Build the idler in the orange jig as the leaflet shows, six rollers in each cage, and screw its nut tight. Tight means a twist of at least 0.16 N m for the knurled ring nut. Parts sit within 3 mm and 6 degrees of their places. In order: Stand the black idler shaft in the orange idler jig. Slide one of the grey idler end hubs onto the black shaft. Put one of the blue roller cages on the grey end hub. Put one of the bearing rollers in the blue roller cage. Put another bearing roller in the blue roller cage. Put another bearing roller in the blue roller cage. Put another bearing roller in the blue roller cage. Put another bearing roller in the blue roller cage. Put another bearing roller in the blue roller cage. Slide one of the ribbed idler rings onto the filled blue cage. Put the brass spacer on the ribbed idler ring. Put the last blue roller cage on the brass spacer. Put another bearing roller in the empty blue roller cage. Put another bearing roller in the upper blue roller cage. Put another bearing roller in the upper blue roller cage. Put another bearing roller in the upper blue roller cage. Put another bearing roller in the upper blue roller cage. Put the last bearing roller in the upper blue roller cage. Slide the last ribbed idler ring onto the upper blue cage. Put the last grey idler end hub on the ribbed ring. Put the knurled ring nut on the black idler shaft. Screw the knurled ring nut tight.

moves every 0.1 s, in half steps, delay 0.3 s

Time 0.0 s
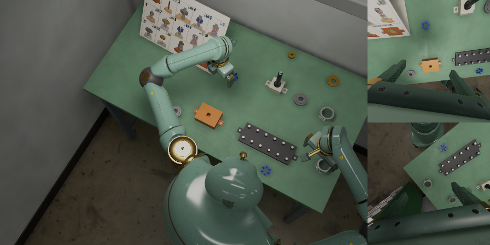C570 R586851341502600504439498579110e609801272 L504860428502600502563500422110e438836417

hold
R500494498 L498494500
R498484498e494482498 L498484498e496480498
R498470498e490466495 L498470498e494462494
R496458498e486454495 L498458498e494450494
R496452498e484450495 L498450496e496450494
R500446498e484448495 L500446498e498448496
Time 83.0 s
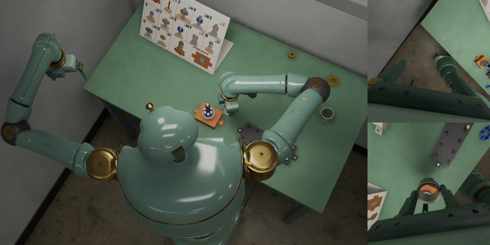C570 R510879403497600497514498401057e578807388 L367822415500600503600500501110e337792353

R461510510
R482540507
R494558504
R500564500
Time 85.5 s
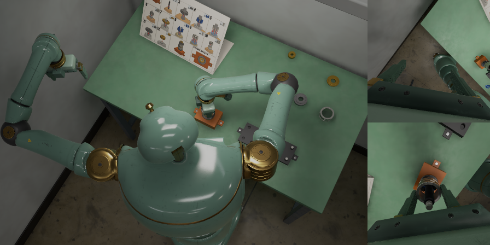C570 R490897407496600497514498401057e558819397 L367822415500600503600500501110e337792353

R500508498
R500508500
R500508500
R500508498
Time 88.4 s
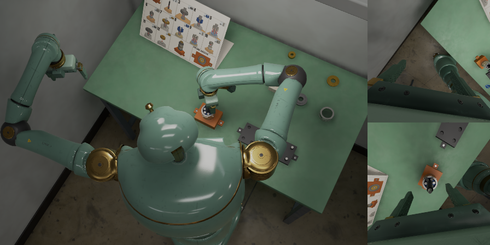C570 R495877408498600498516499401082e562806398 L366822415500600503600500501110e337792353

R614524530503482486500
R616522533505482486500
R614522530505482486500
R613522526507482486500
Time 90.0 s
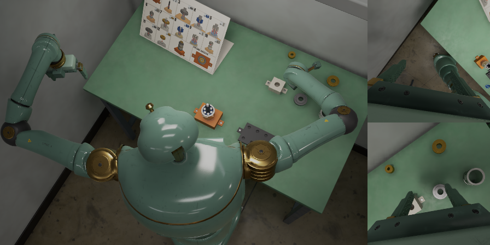C570 R593897435528594521564498423078e600812361 L367822415500600503600500501110e337792353

R600524532513482491500e491514512
R585526527510482493500
R563530522510486495500
R537540514
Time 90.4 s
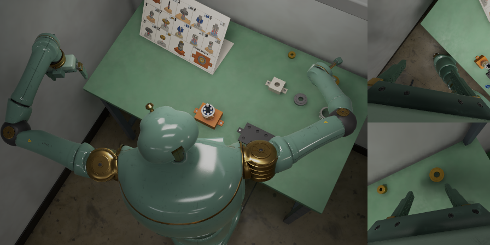C570 R618902443531590532574498433078e600815360 L367822415500600503600500501110e337792353

R518540509
R504532504
R498520502
R498510500
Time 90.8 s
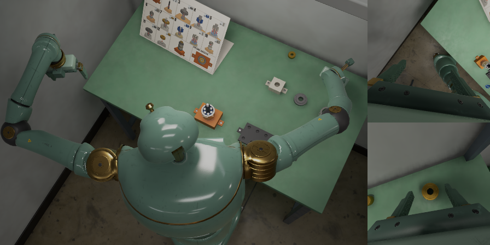C570 R630909446531587538579499439078e596820365 L367822415500600503600500501110e337792353

hold
hold
hold
hold
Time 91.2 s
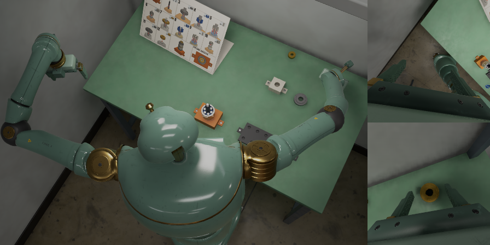C570 R631913447531587539579499439078e593824367 L367822415500600503600500501110e337792353

hold
R500510500
R500518502
R500520504
R500516504
R500510502
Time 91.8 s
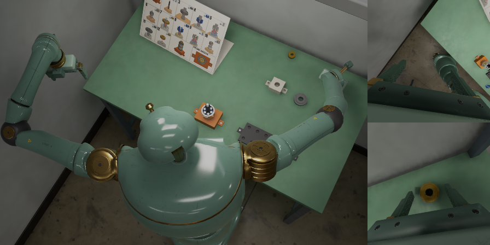C570 R630915447531587539579499439078e593825367 L367822415500600503600500501110e337792353

R502502500500500500460
R502500498500500500460
R500500500500500500460
R500500500500500500460
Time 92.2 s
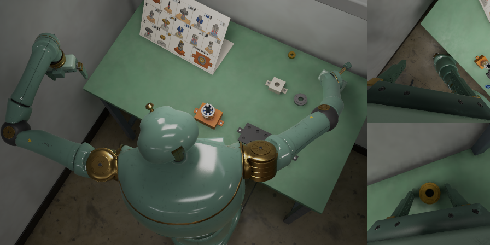C570 R630918447531587539579499439078e590828369 L367822415500600503600500501110e337792353

R500498500500500500490
R500486498500500500490
R496470498500500500490
R486454493
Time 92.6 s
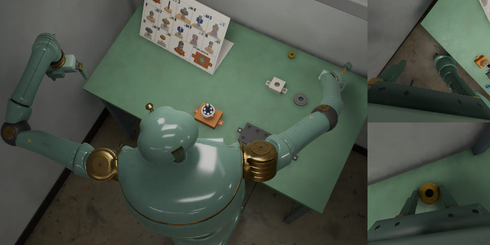C570 R631918447531587539579499439053e590828369 L367822415500600503600500501110e337792353

R469446488
R441450481
R413462475
R395468472
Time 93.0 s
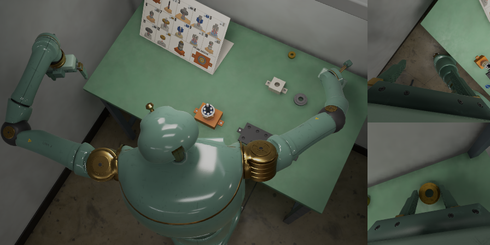C570 R628911446531587539579499439053e594823366 L367822415500600503600500501110e337792353

R385470472
R384470469e506486494
R386468468
R384468469
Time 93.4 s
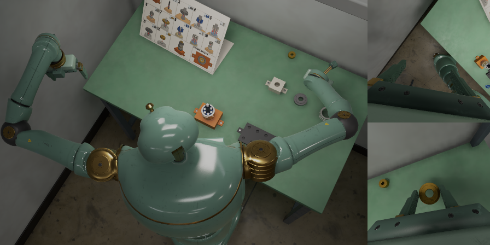C570 R609903441531587539579499439053e601815358 L367822415500600503600500501110e337792353

R383470471
R384470469
R386470470
R385468472
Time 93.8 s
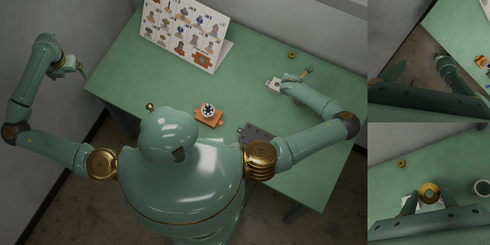C570 R584896434531587539579500439053e602813357 L367822415500600503600500501110e337792353

R383468471e465508558
R386468470e456506566
R386466468
R384468467
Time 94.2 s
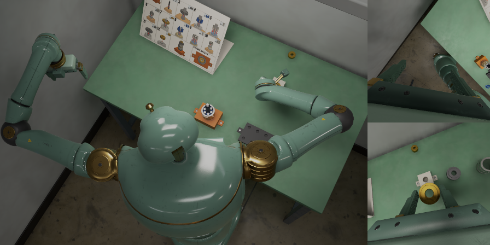C570 R559889428531587539579500439053e598815364 L367822415500600503600500501110e337792353

R382468467
R382466467
R384464467
R384468469
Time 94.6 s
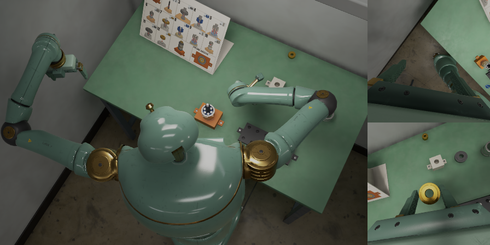C570 R534882421531587539579500439053e587817378 L367822415500600503600500501110e337792353

R385472472
R397476472
R415482473
R439500479
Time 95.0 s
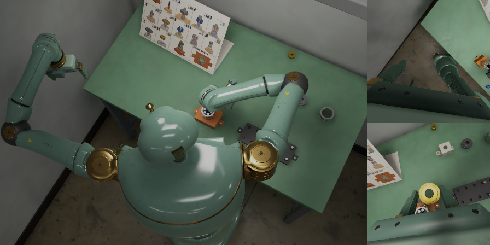C570 R509875414531587539579500439053e565814395 L367822415500600503600500501110e337792353

R461520486
R482526493
R494520498
R498512498
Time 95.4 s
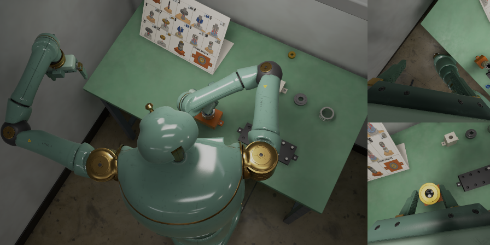C570 R492873410531587539579499439053e544808403 L366822415500600503600500501110e337792353

hold
hold
R502500500
hold
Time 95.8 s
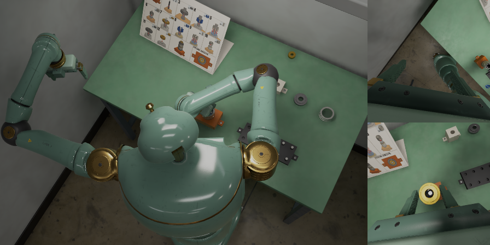C570 R491877409531587539579499439053e541812403 L367822415500600503600500501110e337792353

hold
hold
R500508500
R502520500
R502524500
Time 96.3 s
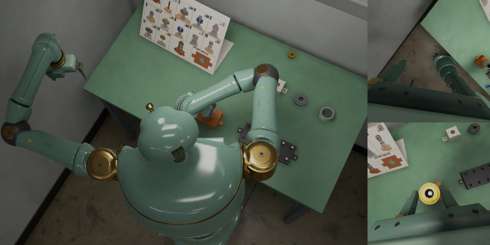C570 R491878409531587539579499439053e541813403 L367822415500600503600500501110e337792353

R502522498e502524494
R500522498e502526492
R500522500e500522494
R500530498e500528492
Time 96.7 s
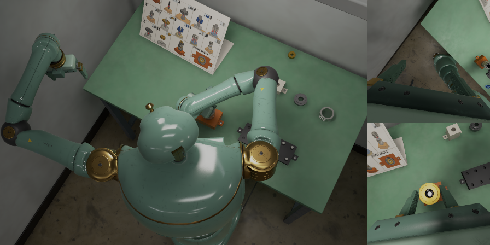C570 R491882409531587539579499439053e541816402 L367822415500600503600500501110e337792353

R500540498
R502540500
R502534500
R502524500
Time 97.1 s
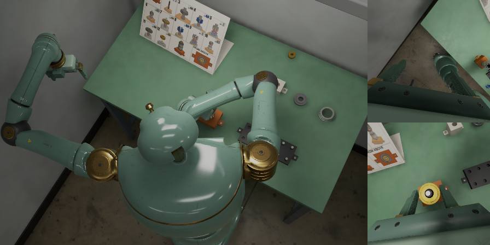C570 R491888409531587539579499439053e541821401 L366822415500600503600500501110e337792353

R502516498
R502508500
R502502500
hold
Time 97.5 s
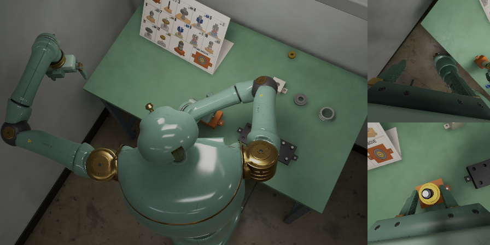C570 R491895409531587539579499439053e542828399 L366822415500600503600500501110e337792353

hold
R502500500500500498525
hold
hold
hold
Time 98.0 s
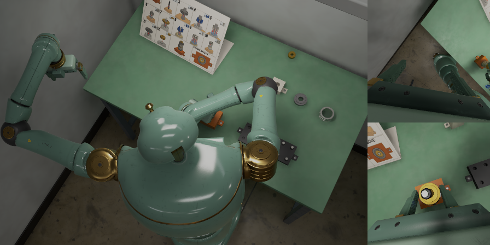C570 R491896409531587539579499439053e542828398 L366822415500600503600500501110e337792353

R500492498
R500482498
R498462498
R496438494
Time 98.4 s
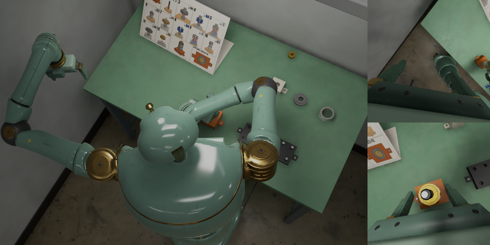C570 R492896409531587539579499439078e541828398 L367822415500600503600500501110e337792353

R496424492
R498426492e497440516
R511446485500510500500
R528472472500530500500
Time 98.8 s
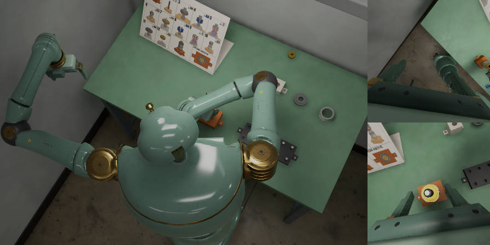C570 R491886408531587539579499439078e541822401 L367822415500600503600500501110e337792353

R543496456500546500500
R553516445498554500500
R559526439498560500500
R562526437498562498500e514498499
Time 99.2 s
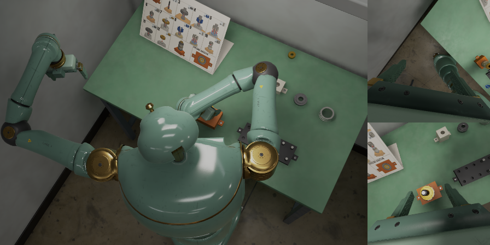C570 R495876404536587534570500428078e540809404 L367822415500600503600500501110e337792353

R562524437498562498500e524506495
R562526437500562500500
R560526437500562500488
R560526435498562500500
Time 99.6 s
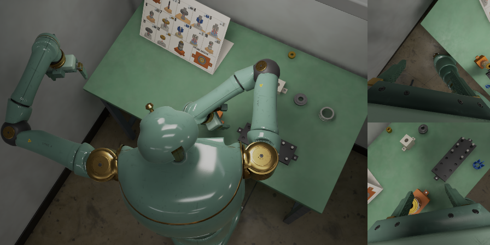C570 R508881390547587515532499405078e541806404 L366822415500600503600500501110e337792353

R558526435498562500500e567522480
R558526437498560500500e576524472
R556526437498560500500e580522464
R554526435500560500500e587522455
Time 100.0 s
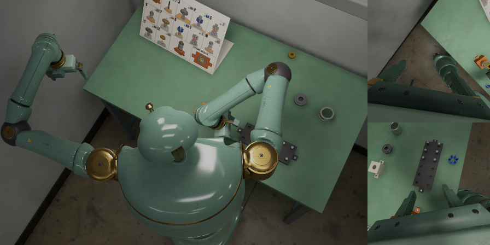C570 R521887376549587493486499401066e551807402 L366822415500600503600500501110e337792353

R554528437500560500500e591522443
R553528441500560500500e594518431
R551526443500560500500
R547526443500558500500e592516403
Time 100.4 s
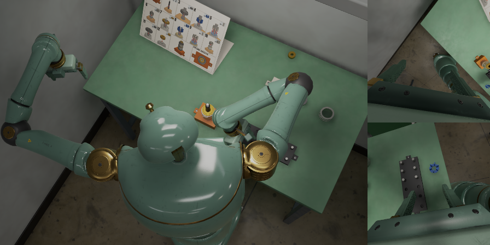C570 R532893362540587471443499418066e568813394 L366822415500600503600500501110e337792353

R541526450500554500500e582516396
R536528458500552500500
R528534470500538500500
R519542481
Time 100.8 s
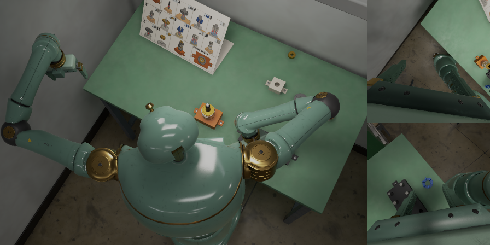C570 R543899349523587456413499451066e589817376 L367822415500600503600500501110e337792353

R513540491500502500500
R504530496
R500516500
hold
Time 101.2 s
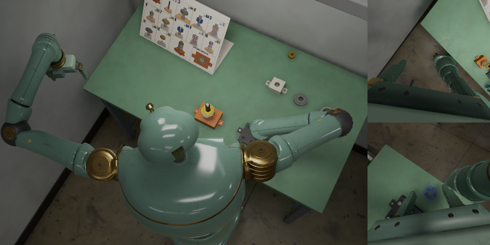C570 R548908344513587452404499472066e598819362 L367822415500600503600500501110e337792353

R500500500
hold
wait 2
R498502498500508500500
R498506498500516500500
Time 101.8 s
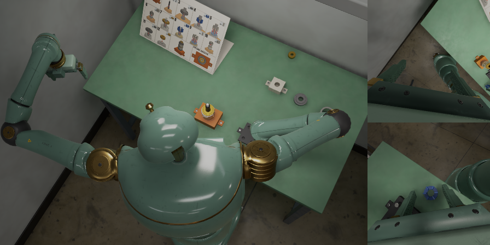C570 R549911343513587452404499472066e597821362 L367822415500600503600500501110e337792353

R498514498500516500500
R498520498500512500500
R498518498
R500514500
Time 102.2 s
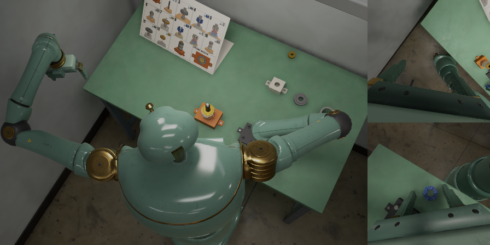C570 R548912343510587451402499479066e598821361 L367822415500600503600500501110e337792353

R500508500
R500504500500502502460
R500500500500502500460
R500500500502500500460
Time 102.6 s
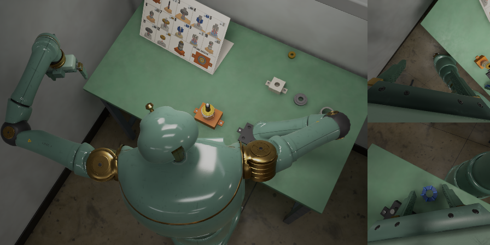C570 R548916343508587451402499482066e597823361 L367822415500600503600500501110e337792353

R500500500502498500490
R500496500500500500490
R500486500500500500490
R498474500500500500500
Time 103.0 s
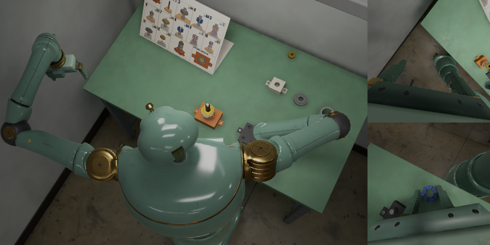C570 R548916343507587451401499483041e597823361 L367822415500600503600500501110e337792353

R492458508500506500500
R481444521498512500500
R457444544498524500500
R436448563500538500500
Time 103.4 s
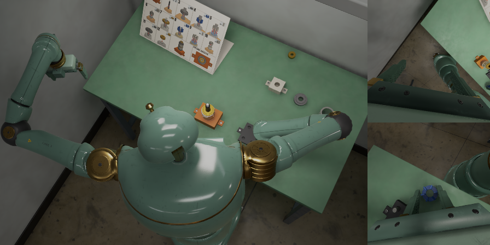C570 R547912343507587451401499483041e598821360 L367822415500600503600500501110e337792353

R426450574500544500500
R421450580498546500500
R419448582498548502500
R421450584500548502500
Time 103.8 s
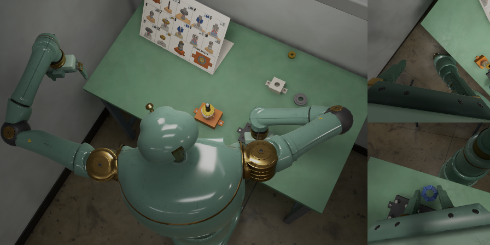C570 R537900354497587451400499505041e598816363 L367822415500600503600500501110e337792353

R423450584502546502500
R419448586502548502500
R417448583500548500500
R415450579500546500500
